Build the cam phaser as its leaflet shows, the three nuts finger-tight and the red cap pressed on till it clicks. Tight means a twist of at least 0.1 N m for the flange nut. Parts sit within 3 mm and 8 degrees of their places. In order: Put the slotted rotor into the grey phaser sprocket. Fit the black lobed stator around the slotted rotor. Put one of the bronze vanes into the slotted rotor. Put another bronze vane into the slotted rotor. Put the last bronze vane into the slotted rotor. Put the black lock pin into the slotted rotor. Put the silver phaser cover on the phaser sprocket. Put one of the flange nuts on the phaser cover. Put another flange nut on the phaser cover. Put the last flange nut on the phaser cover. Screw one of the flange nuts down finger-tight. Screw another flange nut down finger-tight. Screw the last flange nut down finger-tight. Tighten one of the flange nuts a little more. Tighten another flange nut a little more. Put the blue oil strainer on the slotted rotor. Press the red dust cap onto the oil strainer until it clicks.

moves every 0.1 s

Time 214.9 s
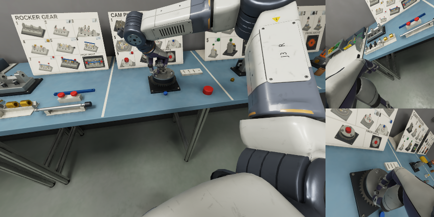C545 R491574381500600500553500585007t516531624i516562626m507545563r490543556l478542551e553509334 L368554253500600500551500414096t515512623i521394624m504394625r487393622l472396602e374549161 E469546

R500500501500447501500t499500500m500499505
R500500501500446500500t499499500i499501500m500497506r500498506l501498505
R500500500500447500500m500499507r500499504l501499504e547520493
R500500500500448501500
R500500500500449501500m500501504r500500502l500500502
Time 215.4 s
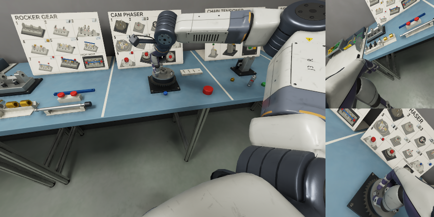C545 R491574381501600500461500592008t515531624i515563626m507543571r490541562l479540556e578520333 L368554253500600500551500414096t515512623i521394624m504394625r487393622l472396602e374549161 E469546

R501501501499451501500r500500502
R501501501499455501500m499500502r500500502l500500502e515519499
R500501501499456501500m499500502r500500502l500500502
R499500501500456500500r500500502e499525508
R500500501500455500500e490533514
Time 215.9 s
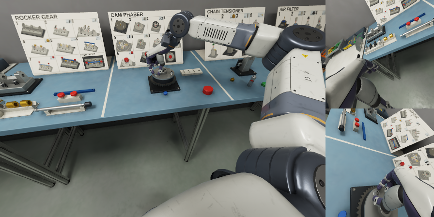C545 R491573381501600500406501534007t515531624i515563626m506543574r490541565l478540559e585532333 L368554253500600500551500414096t515512623i521394624m504394625r487393622l472396602e374549161 E469546

R501501501499451500500r500500501l501500501
R500501500499447500500r500499501
R499500499500446500500
R499500499500446500500
R499501500499447500500e447498514
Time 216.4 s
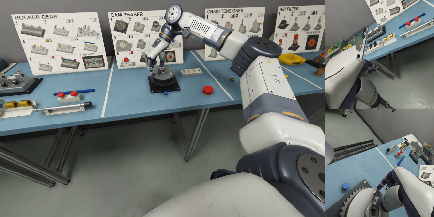C545 R491574381500600501417500444007t515531624i515563626m506543574r490540566l479539559e569541342 L368554253500600500551500414096t515512623i521394624m504394625r487393622l472396602e374549161 E469546

R499501500499451500500
R499500500500469499500
hold
hold
hold
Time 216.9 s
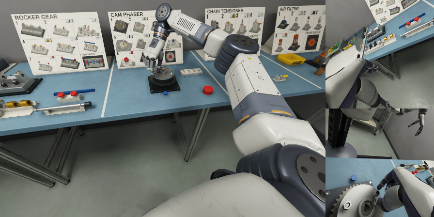C545 R491574380500600500443500418007t515531624i515563626m506543574r490540566l479539559e554540344 L368554253500600500551500414096t515512623i521394624m504394625r487393622l472396602e374549161 E469546

Rt500504500i501495500
R500500500500502500500
R500500500500505500500i500494500
R501500500500509500500t500499500i500495500
R501500500500518500500t500502499i500497499e520497497
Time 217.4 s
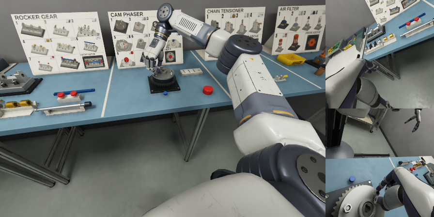C545 R491574380500600500435501424003t515532624i516558626m506543574r490540566l479539559e557540344 L368554253500600500551500414096t515512623i521394624m504394625r487393622l472396602e374549161 E469546

R500500500500528500500t501507498i501493497m500500498r500501498l500500499
R501500501500540500500t501511497i502490496m501500497r500500497l500500497
R501500501500550500500t502511497i502489496e547498486
R501499501500554501500m500500497r500500497
R501499500501555501500m500500497r500500497l501501498
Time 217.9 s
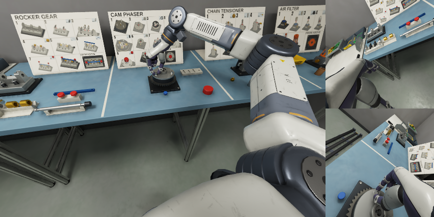C545 R491574381501600500400501494001t515534624i516558625m506544571r490540562l479540557e576538339 L368554253500600500551500414096t515512623i521394624m504394625r487393622l472396602e374549161 E469546

R501500500501552501500m500500497l501501498e530489484
R501499500501549501500m500500497r500500497l501501498
R501499500500547501500m500500497l500500498
R501500500500547500500
R501500500500548500500m500500497r500501497l500500498
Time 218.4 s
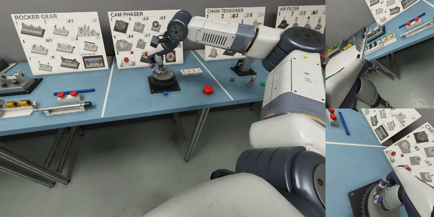C545 R491574381500600499431501572001t515535624i516558625m507544566r490540559l479540553e585533333 L368554253500600500551500414096t515512623i521394624m504394625r487393622l472396602e374549161 E469546

R500499499501550499500e483480503
R500500499501553499500
R500500500501555499500i501489496m500501498r500501499l500501499
R500500500500557500500e455479510
R500500500500557499500
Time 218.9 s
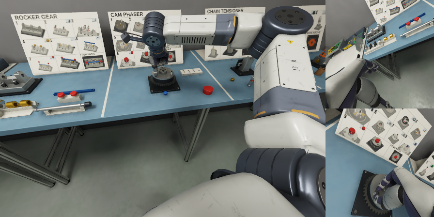C545 R491574381499600499520501598002t515534624i516558625m507545563r490542557l478541552e571524337 L368554253500600500551500414096t515512623i521394624m504394625r487393622l472396602e374549161 E469546

R500499499500558499500r499501499e447486508
R500500499500557499500e447489505
R500500499500557498500e446486500
R500500499499556498500e448486496
R500500499500556499500e453494497
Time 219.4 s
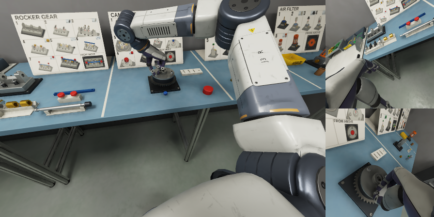C545 R491574381499600500594501534002t515534624i516557625m507545563r490542556l478542551e545516338 L368554253500600500551500414096t515512623i521394624m504394625r487393622l472396602e374549161 E469546

R499500499500557499500e457499496
R500500500500552499500e460498494
R499499500500533500500
Re490498497
hold
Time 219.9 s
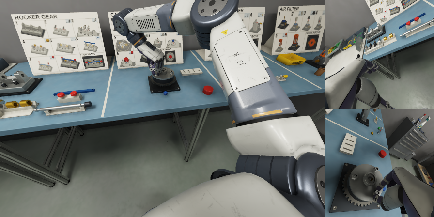C545 R491574380499600500597501474002t515534624i516558625m507545563r490542556l478542551e529516336 L368554253500600500551500414096t515512623i521394624m504394625r487393622l472396602e374549161 E469546

hold
R500500500500494500500t502508498i501492498r500501500
R500500500500486500500t500503499i500497499r500501500
R500499500500471500500t500499500i500501500r500499500
R500500500500456500500t500497500i500503500r500499500e524483495
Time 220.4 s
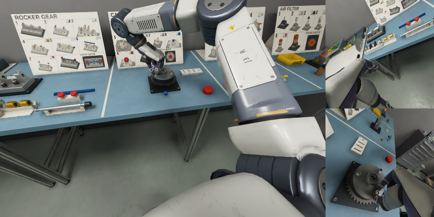C545 R491574380499600500600501503004t515533624i516559626m507545563r490542556l478542551e532513335 L368554253500600500551500414096t515512623i521394624m504394625r487393622l472396602e374549161 E469546

R501500500500448500500
R501500500500446500500
R500500500500446500500
R499500500500446500500e551508501
R500500500500447500500i500502500m500500502r500500503l500499501e555520504
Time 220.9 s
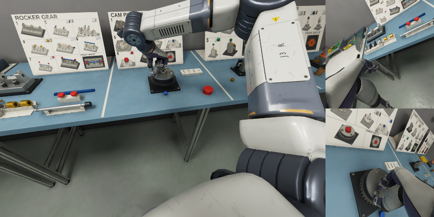C545 R491574381500600499553500585007t515531624i516561626m507545563r490542556l478542551e553509334 L368554253500600500551500414096t515512623i521394624m504394625r487393622l472396602e374549161 E469546

R501500501500447501500m500499507r500499504l501497503
R501500501500447501500i499501500
R500500500500447501500m500500504l501499505
R500500500500448500500m500501503r500500502e541522493
R500501501500449500500m500500502
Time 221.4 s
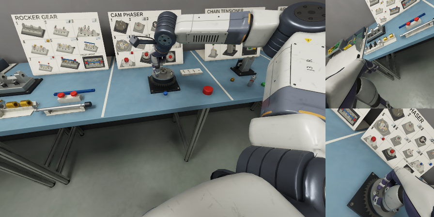C545 R491574380501600500461501592007t515531624i515563626m507544570r490541561l479539557e578521333 L368554253500600500551500414096t515512623i521394624m504394625r487393622l472396602e374549161 E469546

R500500501499452501500r500500502l500500502
R501501501499454501500m499500502r500500502l500500502e516519498
R501500501499455501500m499500502r500500502
R500500501499456501500r500500502e500526508
R499500501499456501500m500500502r500500502e491534514
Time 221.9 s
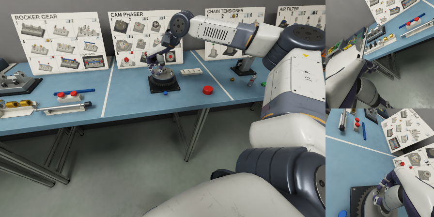C545 R491574381501600500406501534007t515531624i515563626m506544573r490541564l479539559e585532333 L368554253500600500551500414096t515512623i521394624m504394625r487393622l472396602e374549161 E469546

R500502501499451500500
R500502501499448500500r500500502
R499500500500446500500
R499500499500446500500
R499500499499446500500e448498513
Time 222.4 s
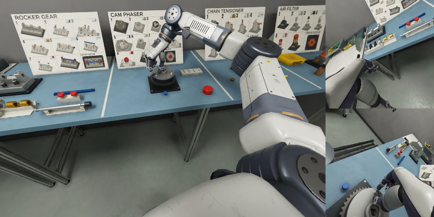C545 R491574381500600501417501444007t515531624i515563626m506544574r490541566l479539559e569541342 L368554253500600500551500414096t515512623i521394624m504394625r487393622l472396602e374549161 E469546

R500501500499451500500t500499501
R500500500500470499500
hold
R501499500500498499500
hold
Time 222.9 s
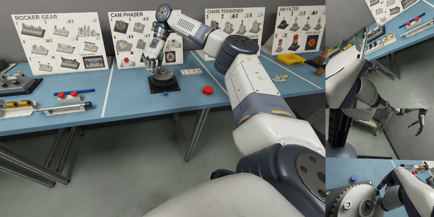C545 R491574380500600500443500418007t515531625i515563626m506544574r490541566l479539559e554540345 L368554253500600500551500414096t515512623i521394624m504394625r487393622l472396602e374549161 E469546

hold
R499501500500502499500t500506500i501494500
R500500500501503500500
R501500500501505500500t500506500i501494500
R500500500500509500500t500503499i500497499
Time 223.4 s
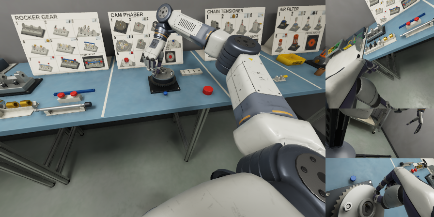C545 R491574380500600501439501421002t515534625i516559626m506544574r490541566l479539559e556540344 L368554253500600500551500414096t515512623i521394624m504394625r487393622l472396602e374549161 E469546

R500500500500518500500t501507498i501493498m500500499r500500499e519498497
R500500500500527500500t502511496i502489496m500500497r500500497l500500498
R501500501500540500500t502514495i502488495l501500497
R501500501500550500500m500500497r500500497e548497485
R501499500500554501500m500500497r500500497l501501497
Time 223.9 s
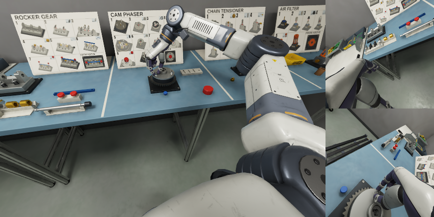C545 R491574381502600500403502475001t515535624i516558625m506544571r490541563l479539556e572539340 L368554253500600500551500414096t515512623i521394624m504394625r487393622l472396602e374549161 E469546

R501499500501554501500i502488496m500500497r500500497
R500499500501551501500t502511497m500500497r500500497l500500498e530490484
R500499500501549501500m500500497r500500497l500500498
R500499500500548501500
R500500500500547500500t503512496m500500497r500501497l500501498
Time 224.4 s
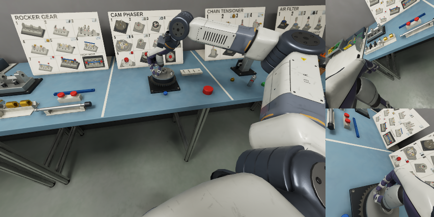C545 R491574381500600499420501560001t514535624i516558626m506544567r490540559l479540553e585534333 L368554253500600500551500414096t515512623i521394624m504394625r487393622l472396602e374549161 E469546

R500500500500548500500e492484500
R500499499501550499500m500500497l500501498
R500499500501552499500
R500500500500554499500m500501498r499501499l500501499e463478509
R500500500500556499500
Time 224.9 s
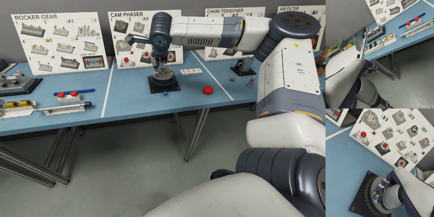C545 R491574381499600499500501600001t515535624i516558626m506545563r490542557l478541551e575526336 L368554253500600500551500414096t515512623i521394624m504394625r487393622l472396602e374549161 E469546

R500499500500557499500e449481509
R500500500500557499500
R500500500500557499500e446490506
R500500499499557498500e446486500
R500500499499556498500e447485496
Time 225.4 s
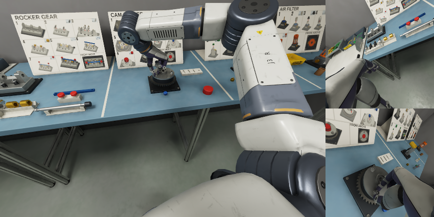C545 R491574380499600500585501552002t515535624i516558625m506545563r490542556l478542551e550518339 L368554253500600500551500414096t515512623i521394624m504394625r487393622l472396602e374549161 E469546

R499500500499556499500e452494497
R499500500500556499500e457500497
R500500500500553499500e460498494
R500499500500534500500
R500499500500513500500
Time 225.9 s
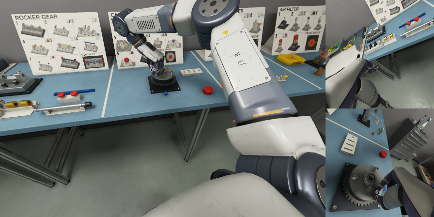C545 R491574380499600501597501474002t514535624i516558626m506545563r490542556l478542551e530516336 L368554253500600500551500414096t515512623i521394624m504394625r487393622l472396602e374549161 E469546

hold
Rt504513496r500501499
R500500500500499500500t503510497i501491497
R500500500500494500500t501503499i500497499r500501500e500495497
R500499500500487500500t500499500i500501500r500499500
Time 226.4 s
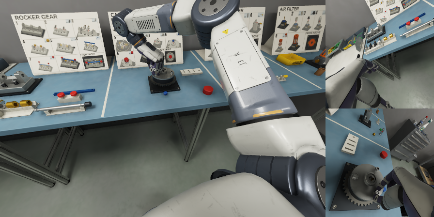C545 R491574380500600501598500480003t515534624i516558626m506545563r490543556l478542551e530515336 L368554253500600500551500414096t515512623i521394624m504394625r487393622l472396602e374549161 E469546

R500499500500471500500t500497500i500503500
R500500500500456500500t500496500i500504500
R501500500500448500500e533482494
R501500500500446500500t500498500
R500500500499446500500m500498503r500499502l501498502
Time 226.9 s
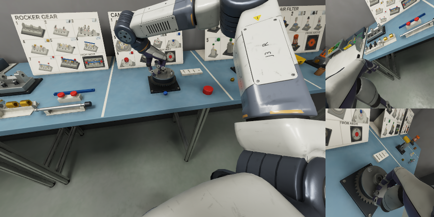C545 R491574381500600500581500558008t515530624i516561625m506545563r490542556l478542551e543508334 L368554253500600500551500414096t515512623i521394624m504394625r487393622l472396602e374549161 E469546

R500500500499447500500i500502500e551510503
R500500501500447501500i499502500l500499501e556522505
R501500501500447501500m500501504r500499502l500500503
R500500500500446501500t500501500m500501504r500501504l500499503
R500500500500447501500m500500503r500501505l501498503
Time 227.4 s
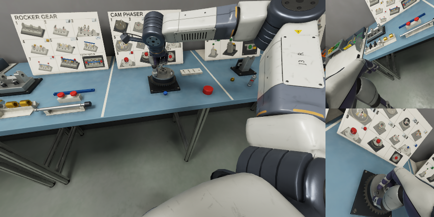C545 R491574381500600499498501600009t515530624i515564625m506544569r490541561l478539555e569516334 L368554253500600500551500414096t515512623i521394624m504394625r487393622l472396602e374549161 E469546

R500501500500448500500m500500502r500500504l501499504e541521493
R501501501500449500500m500500502r500500502
R500500501500452501500m500500502r500500502l500501503
R500500501499454501500m500500502r500500502
R500500501499455501500m500500502
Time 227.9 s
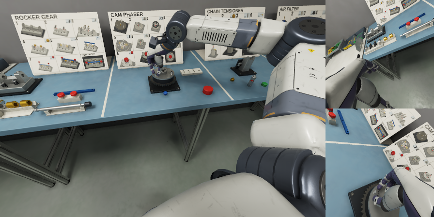C545 R491574380501600500421501562008t515531624i515564625m507544571r490541565l478539559e585528332 L368554253500600500551500414096t515512623i521394624m504394625r487393622l472396602e374549161 E469546

R500500501499456501500m500500502e499525508
R500501501499455501500m500500502r500499501e491531513
R501502501499452500500
R500501500499448500500
R499500500500446500500
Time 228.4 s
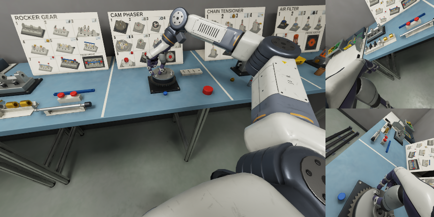C545 R491574381501600500402501480008t515531624i515564625m507544574r490540566l478539559e578539338 L368554253500600500551500414096t515512623i521394624m504394625r487393622l472396602e374549161 E469546

R499500500500446500500
R499501500500446500500e445500516
R499501499499450500500t500498500
R500500499499469499500e465495505
R500500500
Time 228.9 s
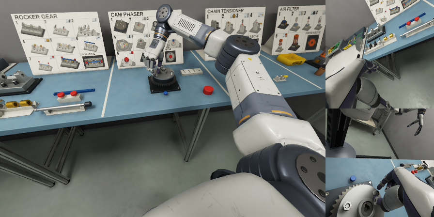C545 R491574380500600500443500418008t515530624i515564625m507544574r490540566l478539559e556540344 L368554253500600500551500414096t515512623i521394624m504394625r487393622l472396602e374549161 E469546

hold
hold
hold
Rt500500501i500499500
Rt500504500i501495500
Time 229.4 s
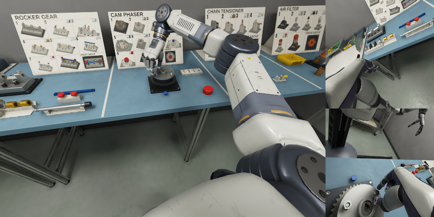C545 R491574381501600500443500418008t515531624i515563625m507544574r490540566l478539559e554539344 L368554253500600500551500414096t515512623i521394624m504394625r487393622l472396602e374549161 E469546

R501500500500502500500t500504500
R500500500500505500500t500505500i501495500
R500500500500510500500t499500500i500495500
R500500500501518500500t500503499i500497499
R500500500501527500500t501507497i501493497m500500498r500501498l501500499
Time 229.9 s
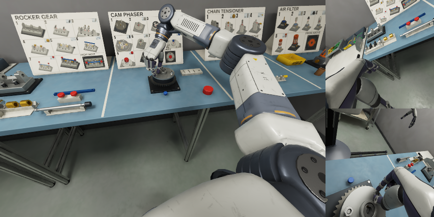C545 R491574381501600501427501431003t514533624i516558626m507544574r490540566l478539559e559540344 L368554253500600500551500414096t515512623i521394624m504394625r487393622l472396602e374549161 E469546

R501500501500540500500t502512496i502490496m500500497r500500497l501500497e541498490
R501500501500550501500
R501499500500554501500m500500497r500500497
R501499500501554501500m500500497r500500497l500500498e540493482
R500500500501551501500i501489496m500500497l500500498
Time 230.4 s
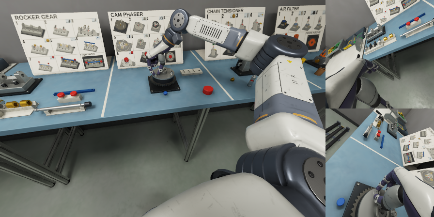C545 R491574381501600500401501514001t514535624i517558625m507544569r490540562l479539556e580538337 L368554253500600500551500414096t515512623i521394624m504394625r487393622l472396602e374549161 E469546

R500499500501548501500m500500497r500500497l500501498
R500499500500547500500e509486492
R501500500500547500500m500500497r500501497l500501498
R500500500500547500500
R500499500500550500500m500500497r500501498l500501498e483481503
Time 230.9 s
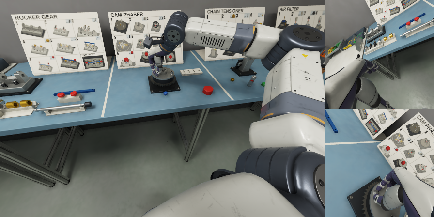C545 R491575381500600499445501583001t514535624i516558625m507544565r490541558l478541553e584532333 L368554253500600500551500414096t515512623i521394624m504394625r487393622l472396602e374549161 E469546

R500499500500553500500
R500499500500555499500
R500500499500556499500m500501499r499501499l500501499e455479510
R500500499500557499500
R500499500500558499500
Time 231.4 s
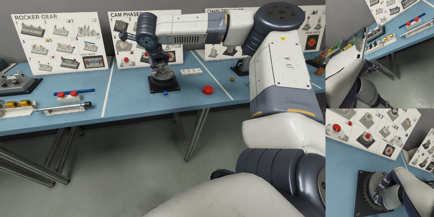C545 R491574381498600500540501592002t515535624i516558625m507545563r490542557l478542551e566522338 L368554253500600500551500414096t515512623i521394624m504394625r487393622l472396602e374549161 E469546

R500500500499557499500t503510497i502490497r500501499e447490506
R500500499499557499500e446484500
R500500499499557498500e447485496
R500500499499557499500e450491495
R499500500499557499500e456499496
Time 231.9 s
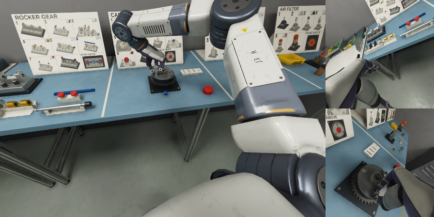C545 R492574381499600501599501514002t515534624i517557625m507545563r490542556l478542551e540516338 L368554253500600500551500414096t515512623i521394624m504394625r487393622l472396602e374549161 E469546

R499500500499553500500e460499495
R499500500499534500500
hold
R500500500499503500500
hold
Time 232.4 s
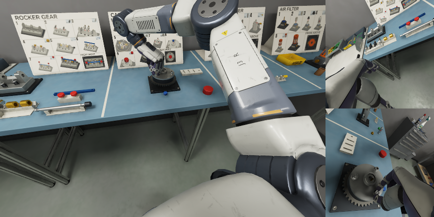C545 R491574380500600500597500474002t514534624i517558625m507545563r490542556l478542551e530516337 L368554253500600500551500414096t515512623i521394624m504394625r487393622l472396602e374549161 E469546

hold
R500500500500494500500t503508498i501493498e501495497
R500500500500486500500t501503499i500497499
R500500500500470500500t500499500i500501500
R500500500500456500500t500497500i500503500
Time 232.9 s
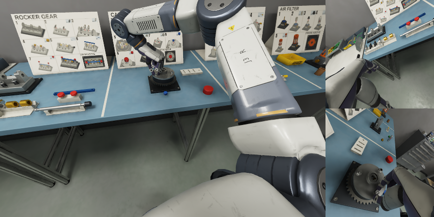C545 R491574381500600500600500504004t515533624i516559626m507545563r490542556l478542551e532513335 L368554253500600500551500414096t515512623i521394624m504394625r487393622l472396602e374549161 E469546

R501500500500448500500t499497500e533482494
R500499500499446500500
R500500500499447500500
R500501500500447501500t500501500i500501500e552509502
R500500500500447501500i499502500m500500501e557521505
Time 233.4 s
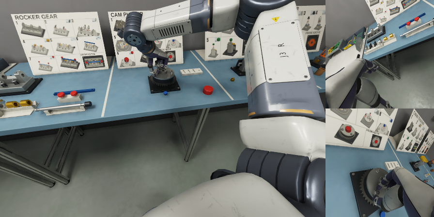C545 R491574381500600499553501585007t514531624i517561626m507545563r490542556l478542551e553509334 L368554253500600500551500414096t515512623i521394624m504394625r487393622l472396602e374549161 E469546

R501499501500447501500t501500500m500501503r500498503l500500502
R501500501500447500500t500499500m500501504r500497503l501498505
R500500500500447500500m500499506r500499506l500498503e548521493
R500500500500448501500r500500504l501497504
R500500501500449501500m499500503r500499503l500499504
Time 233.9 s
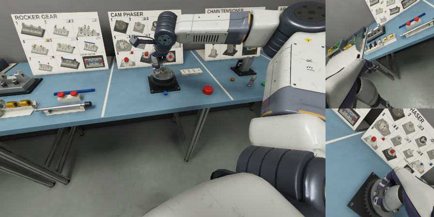C545 R491574381501600500461501592008t515531624i516563626m507544569r490540562l478539556e578521333 L368554253500600500551500414096t515512623i521394624m504394625r487393622l472396602e374549161 E469546

R501501501499452501500m499500502r500500502l501499504e524520496
R501501501499454501500m499500502r500500502l500500502
R500500501500456501500m500500502r500501503l501500501
R500501501500455501500m500500502r500500502e500527508
R499500501499455500500m500500502r500500502e491533513
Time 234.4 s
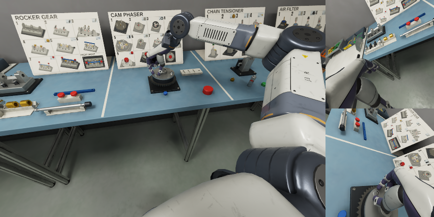C545 R491574381501600501406501533008t515531624i516563626m506544572r490540565l479539559e585532333 L368554253500600500551500414096t515512623i521394624m504394625r487393622l472396602e374549161 E469546

R500501501499452500500
R500501500499448500500
R499500499499446500500m500499501
R499501499500446500500
R499501500500446500500e446499515
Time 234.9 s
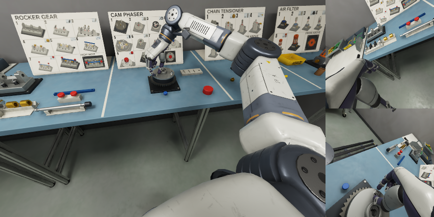C545 R491574381500600501417500444007t515532624i516563626m506543574r490540566l479539559e569541342 L368554253500600500551500414096t515512623i521394624m504394625r487393622l472396602e374549161 E469546

R500501500500451500500t500499501
R500500500500470499500e466494505
hold
R501499500500498499500
hold
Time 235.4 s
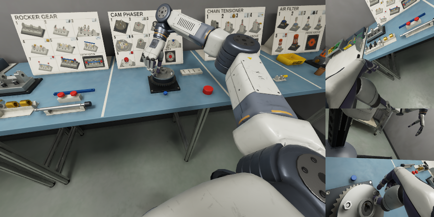C545 R491574380500600501443500418007t515531625i516563626m506543574r490540566l479539559e555539344 L368554253500600500551500414096t515512623i521394624m504394625r487393622l472396602e374549161 E469546

hold
R500501500500501499500t500506500i500495500
R500500500500502499500
R501500500500505500500t500506500i500494500
R500500500500510500500t500501499i500494500
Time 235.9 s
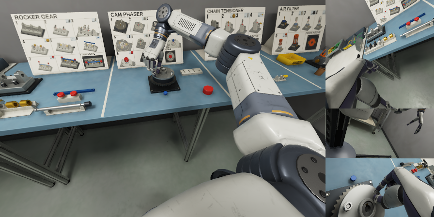C545 R491574380500600500439500421002t514534625i516559626m506543574r490540566l479539559e556539344 L368554253500600500551500414096t515512623i521394624m504394625r487393622l472396602e374549161 E469546

R500500500500518500500t501506498i501496498
R500500500500527500500t502510497i502492497m500500498r500500498l500500499
R501500501500540500500t502516495i502489495m500500497r500500497l500500497e543498489
R501500501500550500500t503514496m500500497
R501499500501555501500m500500497r500500497
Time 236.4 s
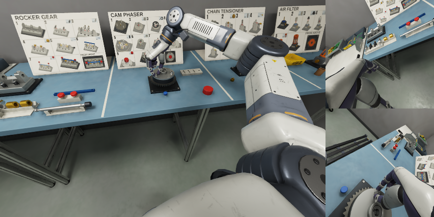C545 R491575381502600500403502475000t514536624i516558626m506544571r490540563l479539557e572539340 L368554253500600500551500414096t515512623i521394624m504394625r487393622l472396602e374549161 E469546

R500499500501554501500m500500497r500500497l501501498e540493482
R500499500501552501500m500500497l501501498
R500499500500549501500m500500497r500500497l501501498
R500499500500547501500m500500497l500500498
R500500500500547500500m500500497r500501497l500500498e501483495
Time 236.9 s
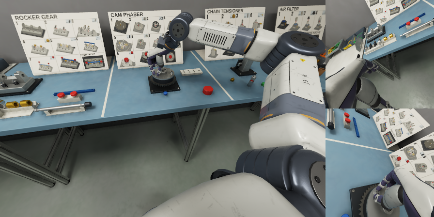C545 R491575381500600499420501560001t514535624i516558625m506544567r490540559l479540554e585535333 L368554253500600500551500414096t515512623i521394624m504394625r487393622l472396602e374549161 E469546

R500500500500548500500
R500499500500550500500m500500497r500501498l500501498
R500500500500553500500
R500500500500555499500e462479510
R500500500500556499500m500501499r499501499l500501499
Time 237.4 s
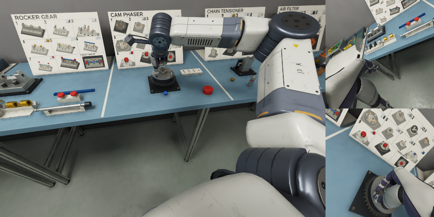C545 R491575381499600499500501600001t515535625i516558625m506544563r490541557l478541551e575526336 L368554253500600500551500414096t515512623i521394624m504394625r487393622l472396602e374549161 E469546

R500500500500557499500e449481509
R500500500500558499500
R500500500499557499500r500502499e447490506
R500500500499556499500e447487501
R500500499499557499500e447485496
